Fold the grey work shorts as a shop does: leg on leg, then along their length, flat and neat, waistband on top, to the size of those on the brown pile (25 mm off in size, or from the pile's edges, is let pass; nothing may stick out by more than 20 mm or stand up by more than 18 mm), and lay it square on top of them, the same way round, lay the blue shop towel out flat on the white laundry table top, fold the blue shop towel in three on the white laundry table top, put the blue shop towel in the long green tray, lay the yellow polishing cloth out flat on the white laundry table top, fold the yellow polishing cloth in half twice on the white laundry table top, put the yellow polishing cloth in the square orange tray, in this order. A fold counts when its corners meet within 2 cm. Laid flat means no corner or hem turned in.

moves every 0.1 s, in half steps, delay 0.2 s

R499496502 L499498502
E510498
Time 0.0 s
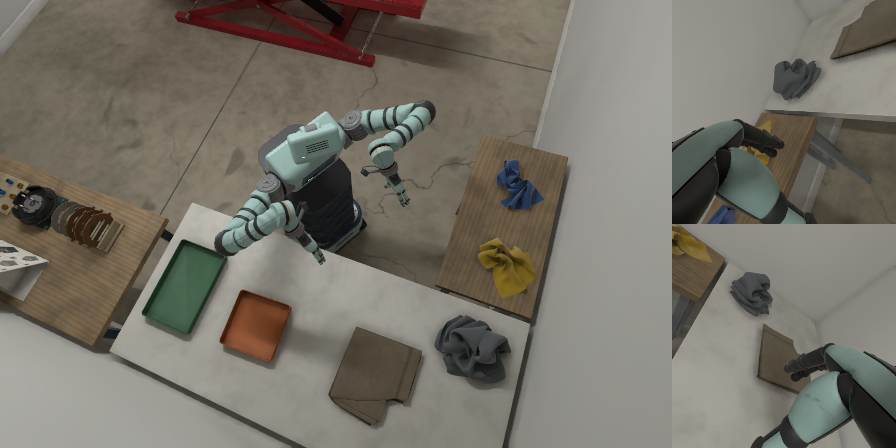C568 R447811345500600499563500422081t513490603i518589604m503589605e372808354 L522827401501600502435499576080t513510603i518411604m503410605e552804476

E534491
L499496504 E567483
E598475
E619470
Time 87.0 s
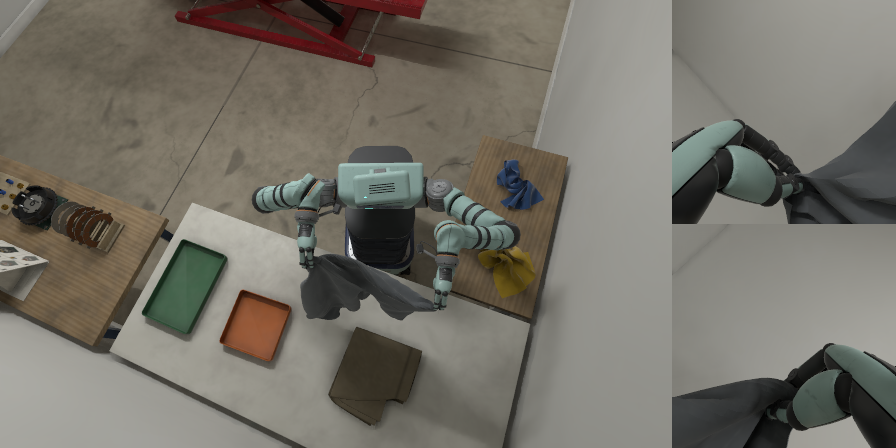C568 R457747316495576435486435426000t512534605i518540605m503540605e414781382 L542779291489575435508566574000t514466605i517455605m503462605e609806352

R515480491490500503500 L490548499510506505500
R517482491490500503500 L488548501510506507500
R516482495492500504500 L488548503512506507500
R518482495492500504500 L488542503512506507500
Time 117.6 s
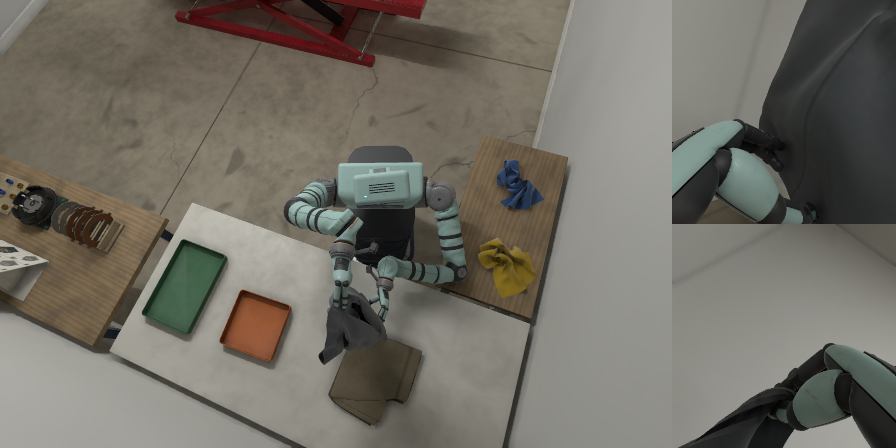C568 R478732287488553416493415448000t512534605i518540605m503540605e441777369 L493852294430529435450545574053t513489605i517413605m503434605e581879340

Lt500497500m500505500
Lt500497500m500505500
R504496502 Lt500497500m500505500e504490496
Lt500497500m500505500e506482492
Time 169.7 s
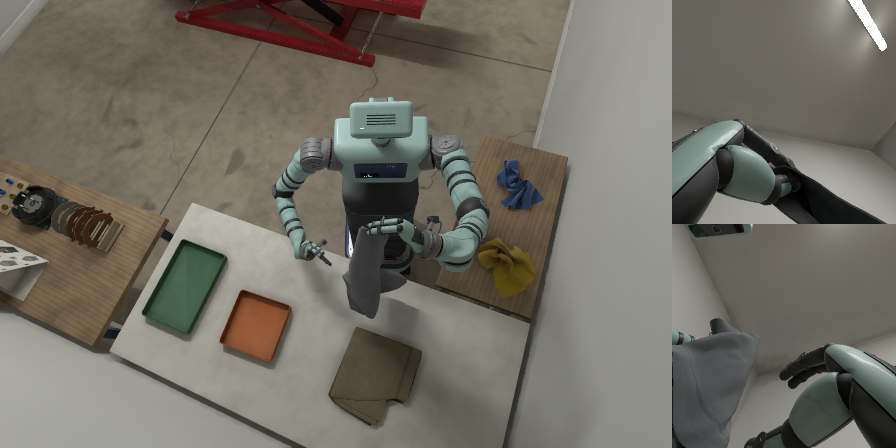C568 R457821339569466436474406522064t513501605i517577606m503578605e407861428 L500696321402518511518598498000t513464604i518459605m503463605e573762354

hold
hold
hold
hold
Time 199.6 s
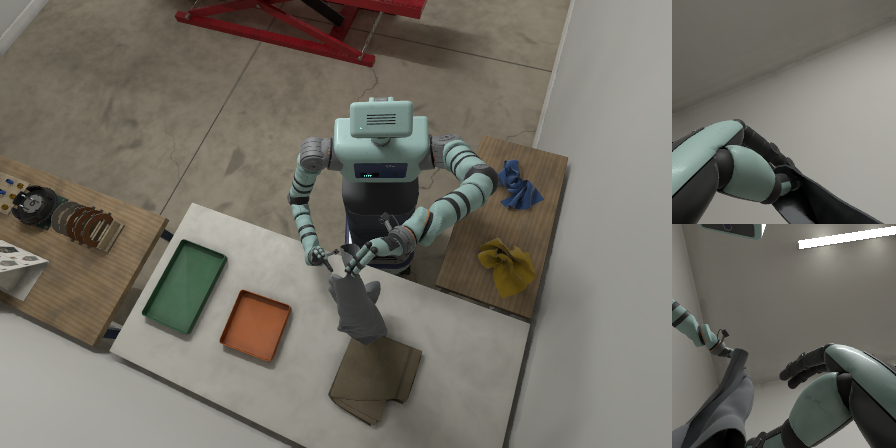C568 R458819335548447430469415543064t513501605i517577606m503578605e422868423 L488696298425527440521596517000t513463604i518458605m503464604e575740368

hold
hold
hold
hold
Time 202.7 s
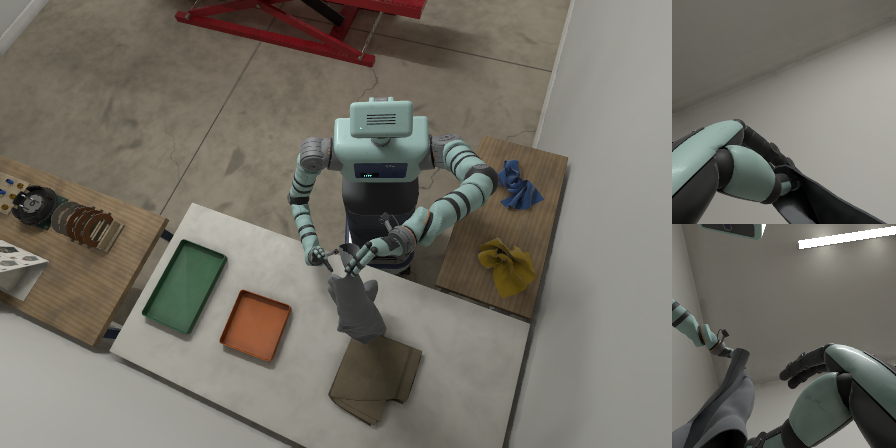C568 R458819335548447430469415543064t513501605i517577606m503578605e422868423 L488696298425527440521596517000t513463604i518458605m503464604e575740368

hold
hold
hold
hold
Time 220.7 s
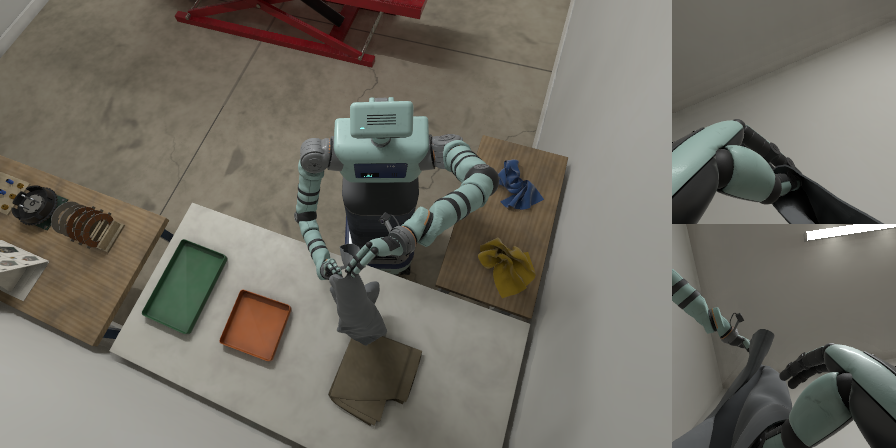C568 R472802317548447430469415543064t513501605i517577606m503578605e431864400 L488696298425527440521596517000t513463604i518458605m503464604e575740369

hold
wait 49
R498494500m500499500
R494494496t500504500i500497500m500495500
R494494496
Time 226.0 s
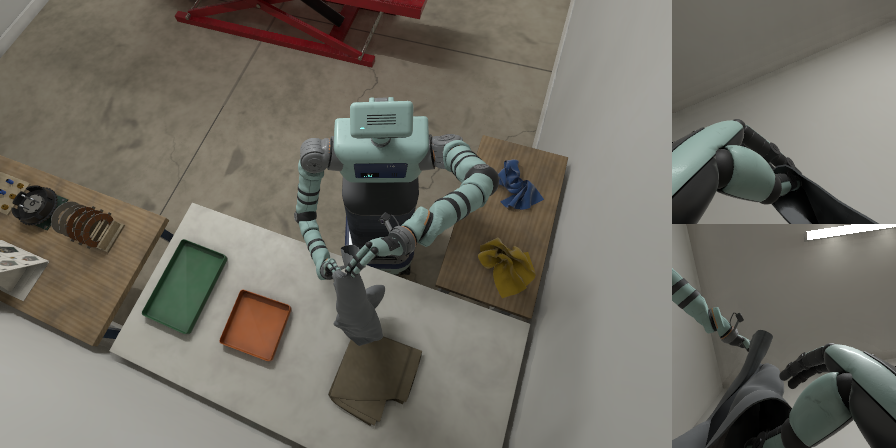C568 R472801317548447430469415543064t513501605i517577606m503578605e431864400 L488696298425527440521596517000t513463604i518458605m503464604e575740369

R494492496i500497500m500495500
R492492496t500503500i500497500m500495500
R494494496t500503500i500497500m500495500
Rt500503500i500496500m500495500
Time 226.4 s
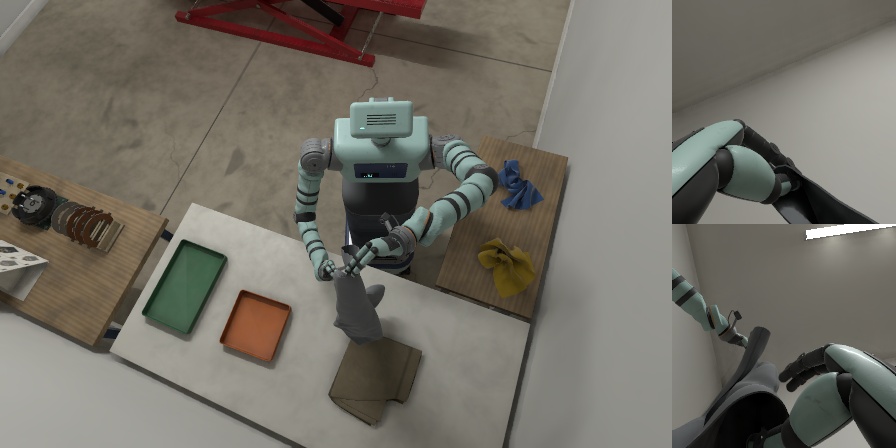C568 R470801316548447430469415543056t513505605i517574606m503572605e431864399 L488696298425527440521596517000t513463604i518458605m503464604e575740369

R500498502t500503500i500496500m500495500
Rt500504500i500496500m500495500
Ri500496500m500495500
Rt500504500i500495500m500495500
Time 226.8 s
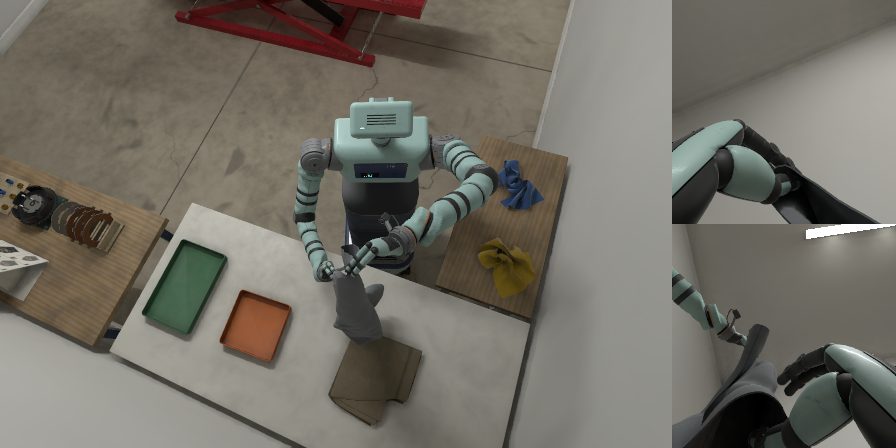C568 R470801315548447430469415543047t513508605i517569606m503566605e430863399 L488696298425527440521596517000t513463604i518458605m503464604e575740369

Rt500504500i500495500m500495500
Rt500504500i500494500m500494500
Rt500505500i500494500m500495500
Rt500505500i500494500m500494500
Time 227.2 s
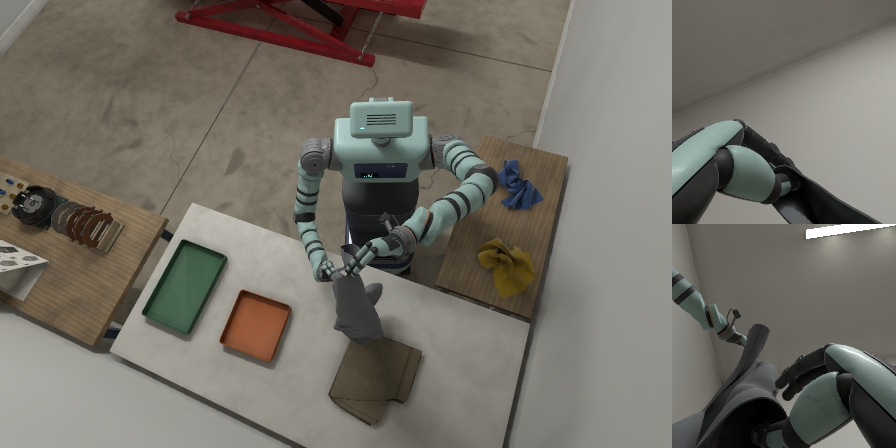C568 R470801315548447430469415543037t513513605i517564606m503560605e430863399 L488696298425527440521596517000t513463604i518458605m503464604e575740369

Rt500505500i500494500m500494500
Rt500505500i500494500m500494500
Rt500506500i500493500m500494500
Rt500506500i500493500m500494500
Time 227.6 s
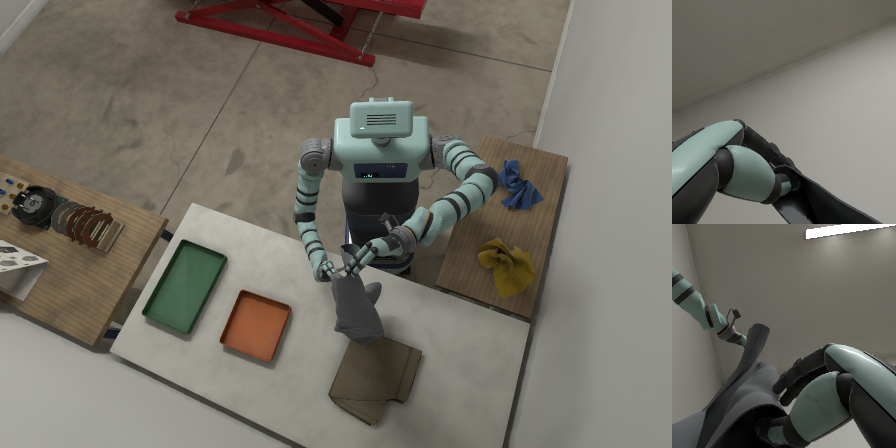C568 R470801315548447430469415543024t513518605i517556606m503552606e430863399 L488696298425527440521596517000t513463604i518458605m503464604e575740369

Rt500506500i500493500m500494500
Rt500506500i500493500m500494500
Rt500506499i500493499m500494499
Rt500506499i500492498m500494499
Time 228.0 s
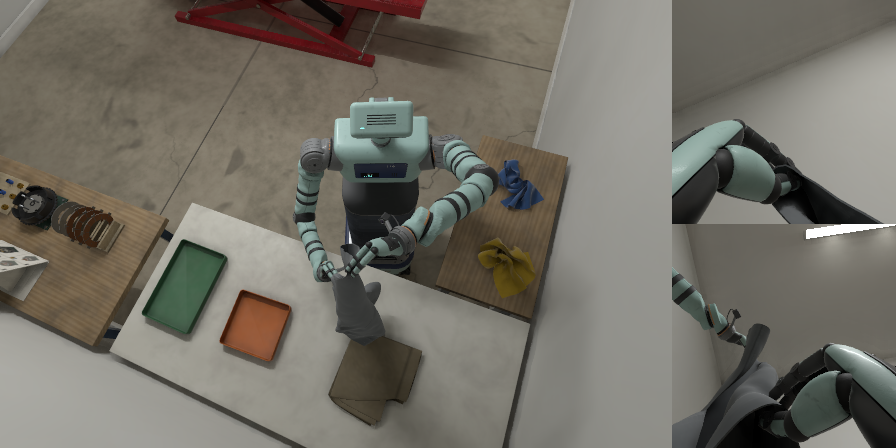C568 R470801315548447430469415543009t513525605i517548606m503545606e430863399 L488696298425527440521596517000t513463604i518458605m503464604e575740369

Rt499506500
Ri500496499m500497500
Rt500506500i500496499
Rt500508499
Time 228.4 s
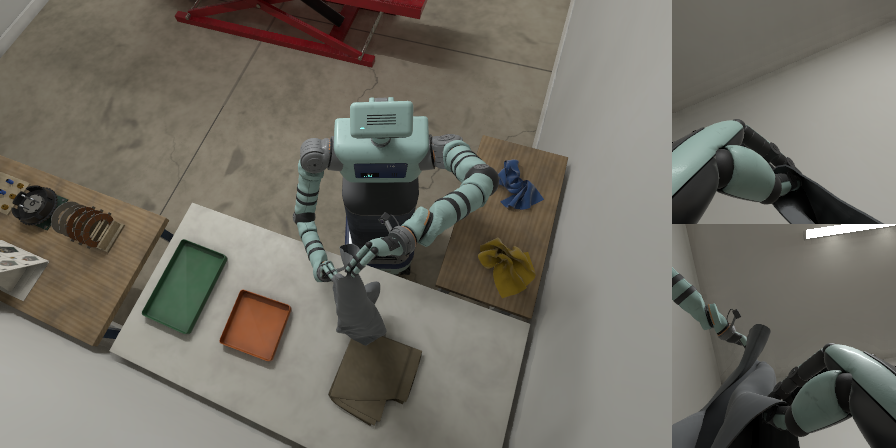C568 R470801315548447430469415543000t513530605i518542605m503540606e430863399 L488696298425527440521596517000t513463604i518458605m503464604e575740369

Rt500509497m500496498
Rt502522491i498487494m501492495
Rt504533483i497479489m502488493
Rt504536479i496477486m502488492
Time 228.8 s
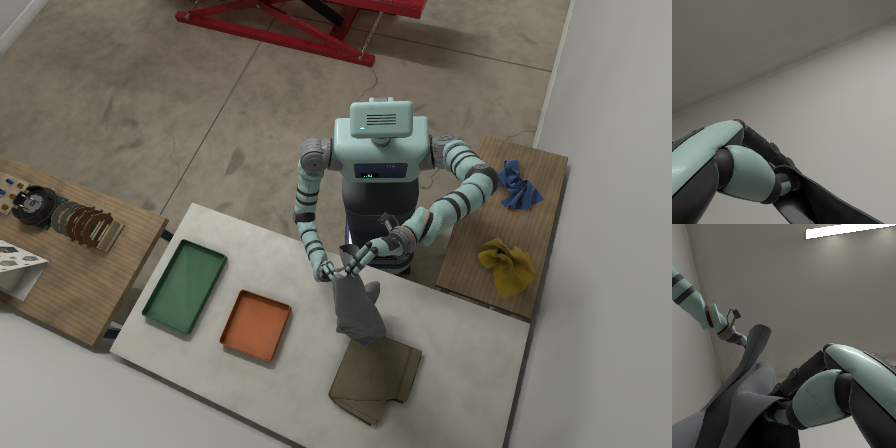C568 R470801315548447430469415543000t513531605i518542606m503539606e430863399 L488696298425527440521596517000t513463604i518458605m503464604e575740369

Ri495477487m502489493
hold
hold
hold
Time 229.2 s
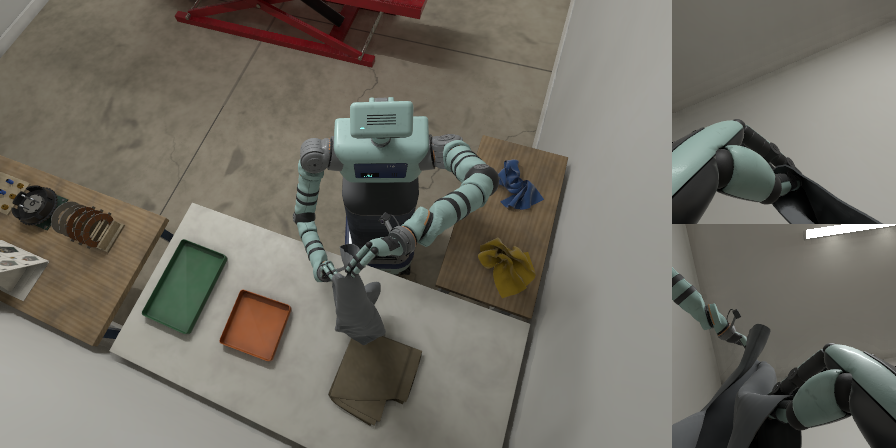C568 R470801315548447430469415543000t513534605i518542605m503538605e430863399 L488696298425527440521596517000t513463604i518458605m503464604e575740369

hold
hold
hold
hold
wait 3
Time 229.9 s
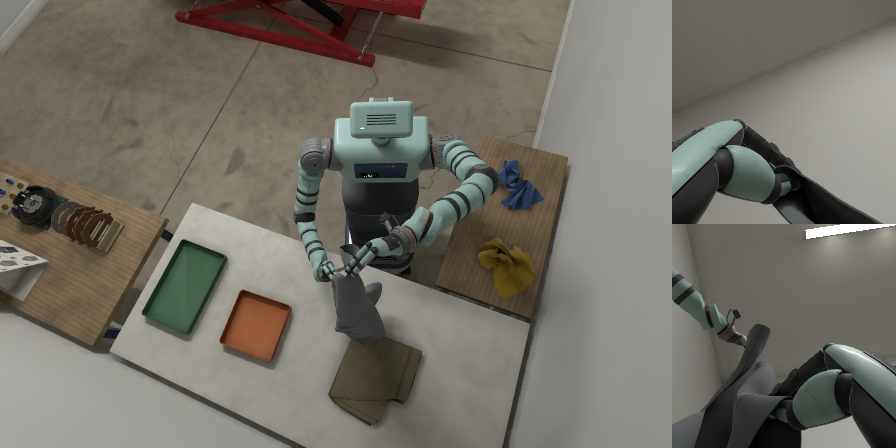C568 R470801315548447430469415543000t512534605i518541605m503538605e430863399 L488696298425527440521596517000t513463604i518458605m503464604e575740369

R500496504
hold
hold
hold
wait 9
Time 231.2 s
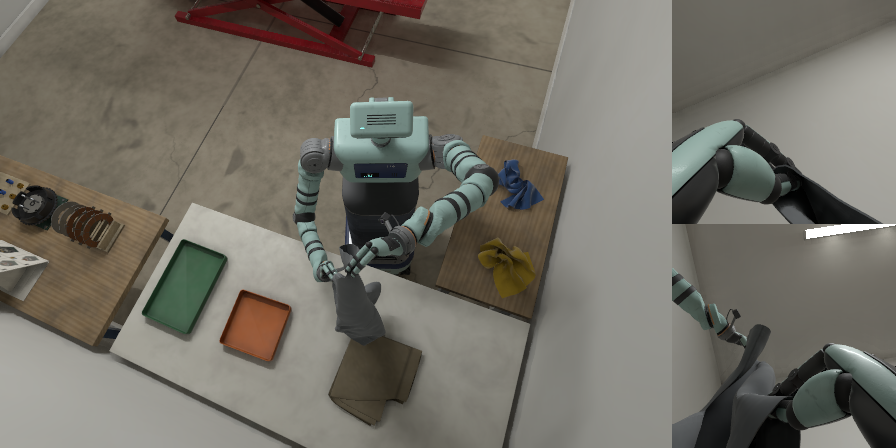C568 R470800315548447430469415543000t513534605i518541605m503538605e430863399 L488696298425527440521596517000t513463604i518458605m503464604e575740369

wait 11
R496492504502500502500 L512498508
R492488504504498506500 L526498509500502500500
R486484507506496508500 L540500511
R484480507506494508500 L550504512500504500500
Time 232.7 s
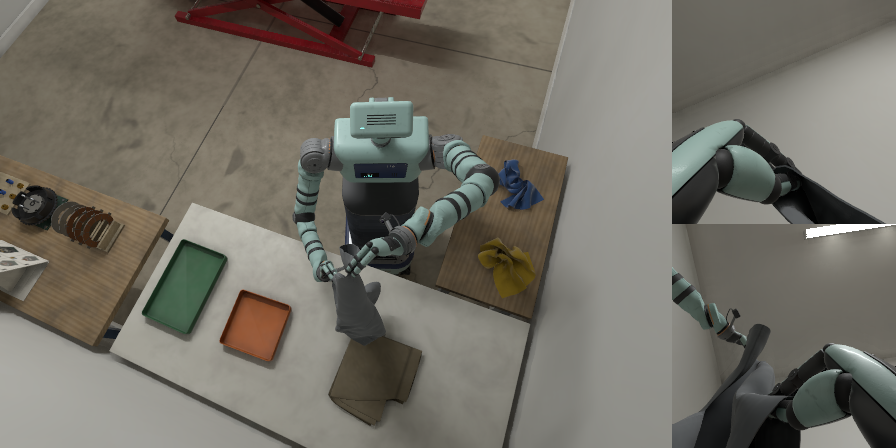C568 R469800315548448430470415542000t513534605i518541605m503537605e429863399 L489696298425527440521596517000t513463604i518458605m503464604e576740369

R482474509506494508500 L552506512e548520496
R480472507508494510500 L552506510500504500500
R482472507508494510500 L552506512e544522498
R484474509508494510500 L550506512500504500500
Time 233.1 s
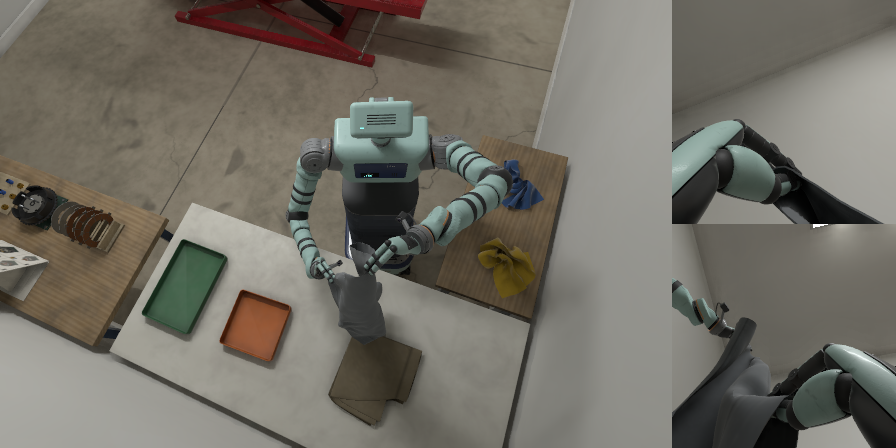C568 R466797316554455429473411537000t513534605i518541605m503537605e422861400 L499697300424527441521596517000t513463604i518458605m503464604e586743368

R484472509508494510500 L548506512
R484470507508494510500 L548508510500504498500
R486470507508494510500 L550510512
R486470509508494510500 L552510512500504500500e536524505
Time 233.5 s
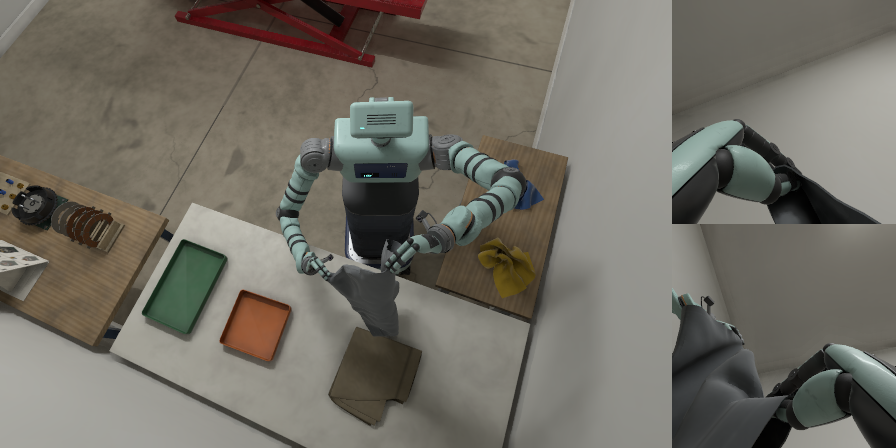C568 R462792317560464429479407529000t513534605i518541605m503538605e413856401 L510699301422527443521596516000t513463604i518458605m503464604e596747369

R484466509508494510500 L552512512500504500500
R484464507508494510500 L550514512500504498500
R486462507508494510500 L548516510502504498500
R490462506508494510500 L546518510502504500500
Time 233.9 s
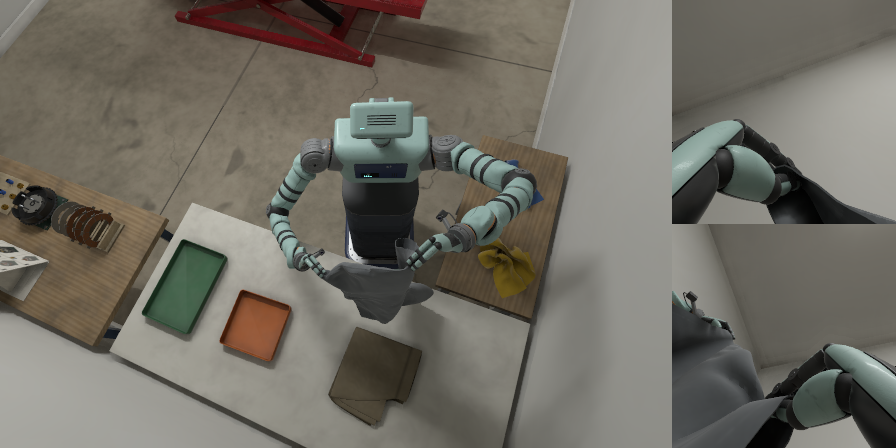C568 R459785318566474430485404521000t513534605i518541605m503538605e404849400 L522703303421528445522596516000t513463604i518458605m503464604e605753370

R490462506508494510500 L546518510500504500500
R490462504508494510500 L548516510500504500500
R494460502508494510500 L546518512500504498500
R496458502508494510500 L547520514500504498500
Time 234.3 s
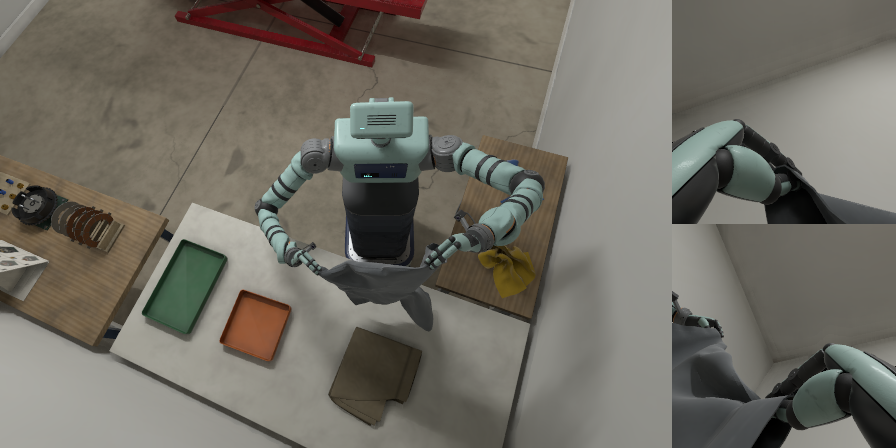C568 R456778319571484432491401514000t513534604i518541605m503538605e395839400 L532707304420528448523596516000t513463604i518458605m503464604e613759372

R496454504510494512500 L545522514500506500500
R498450504510494512500 L543526514e524540503
R498448502508494510500 L545526514502504500500
R500450502508492510500 L543526514502506498500
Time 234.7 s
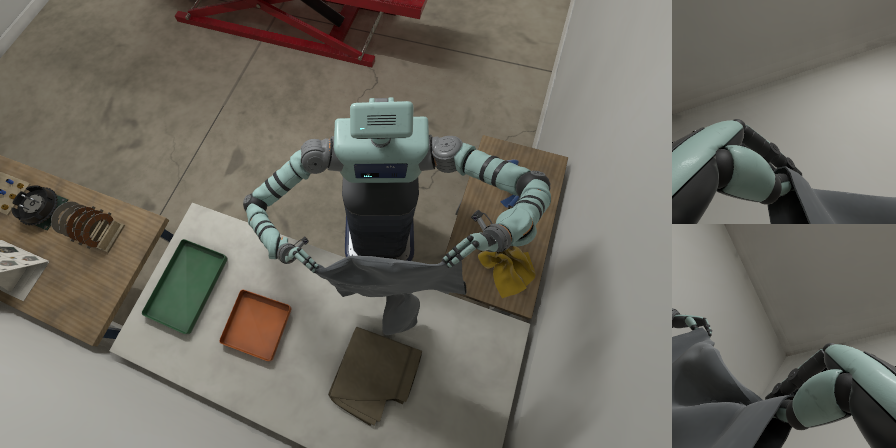C568 R455769319575495434499400506000t513534604i518541605m503538605e388825399 L543713307418529450524596515000t513463604i518458605m503464604e620766374

R500450502510492512500 L540526513
R500450502510494512500 L538528513500504500500
R500446504510494512500 L537528515500504500500
R502444504510494512500 L535530515500506498500
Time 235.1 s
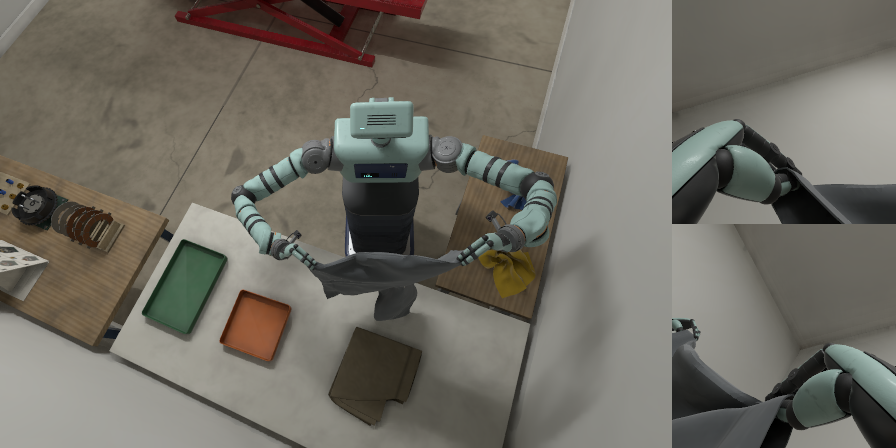C568 R455759318579506439507400499000t513534604i518541605m503538605e383807399 L552719309417529452525596515000t513463604i518458605m503464604e626773378

R506442504510494512500 L533532517
R510442502510494512500 L531534517502504500500
R512440502508492512500 L531534517502504500500
R512444504508494512500 L531534515500506498500
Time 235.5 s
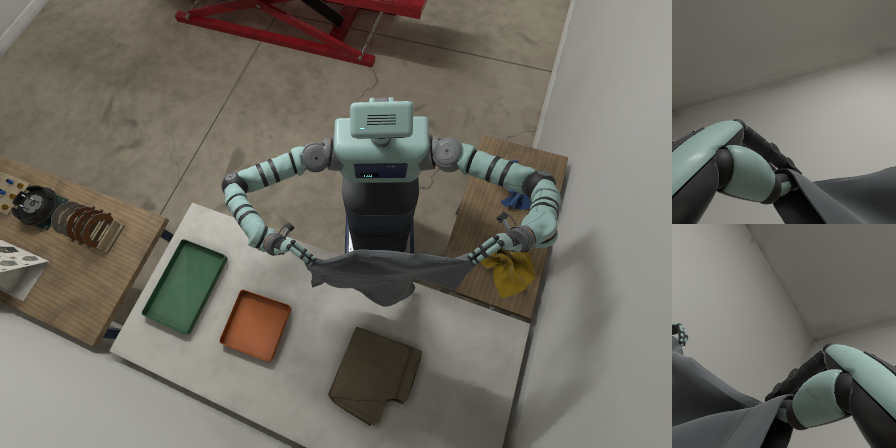C568 R456748318581518444515402491000t513534604i518541605m503538605e382788401 L560727312416530455526596514000t513463604i518458605m503464604e631779382

R510456504508496510500 L524526511
R506468504506498506500e512460500 L514518509
R502482502502500504500 L504508506
R498492504500500502500 L500498504
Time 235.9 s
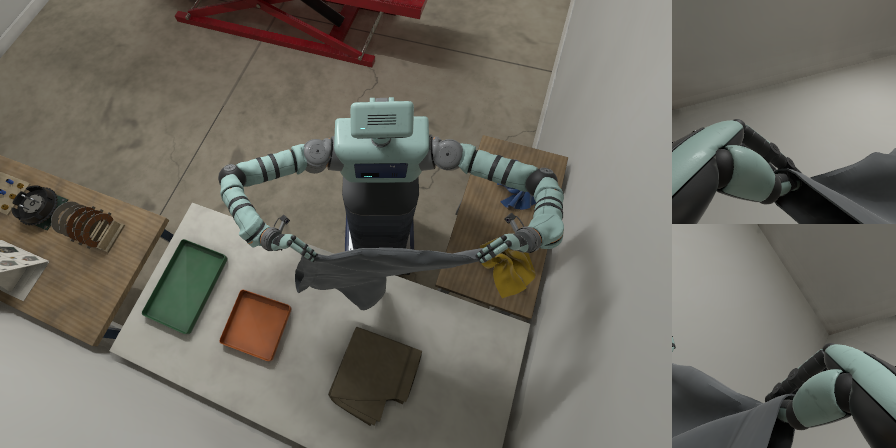C568 R459737318582528450524404485000t513534604i518541605m503538605e385774400 L567734314415530457527595514000t513463604i518458605m503464604e635784386

hold
hold
hold
E500502
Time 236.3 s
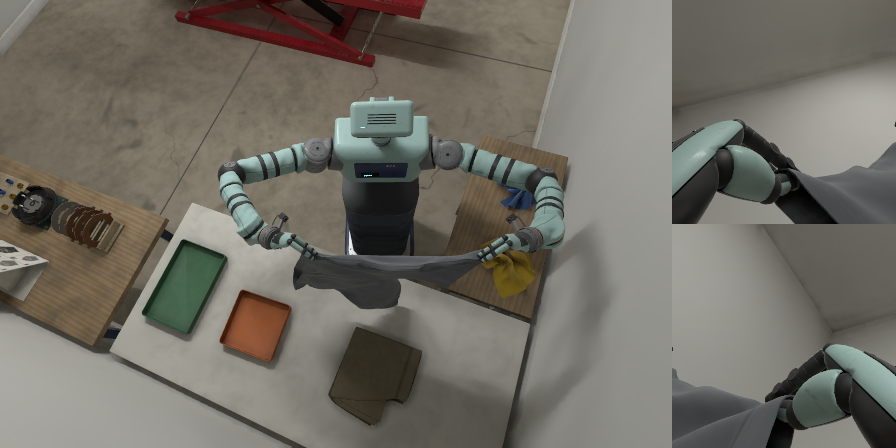C568 R459735318582530451525405484000t513534605i518541605m503538605e386771401 L567736314415530458527595514000t513463604i518458605m503464604e635785387

E500508
E500513
E500512
hold
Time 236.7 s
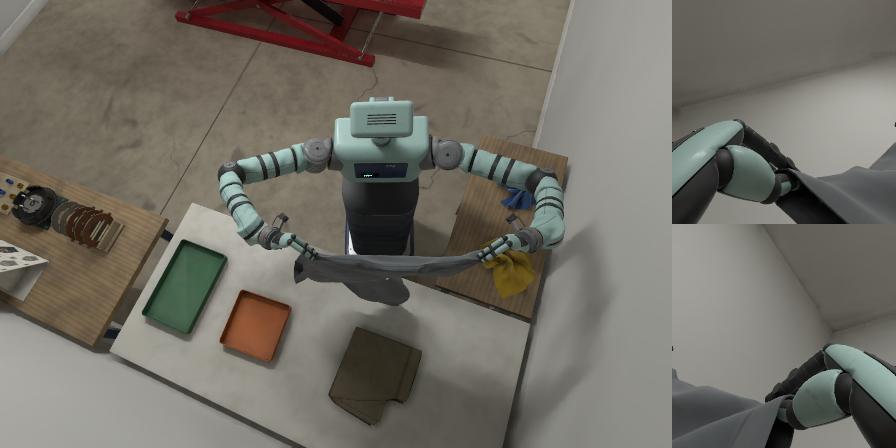C568 R459735318582530451525405484000t513534605i518541605m503538605e386771401 L567736314415530458527595514000t513463604i518458605m503464604e635785387

hold
hold
hold
hold
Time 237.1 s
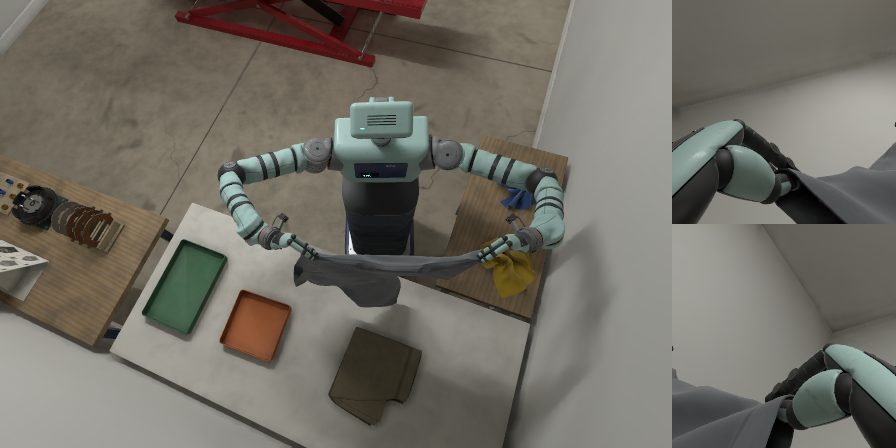C568 R459735318582530451525405484000t513534605i518541605m503538605e386771401 L567736314415530458527595514000t513463604i518458605m503464604e635785387

hold
hold
hold
hold
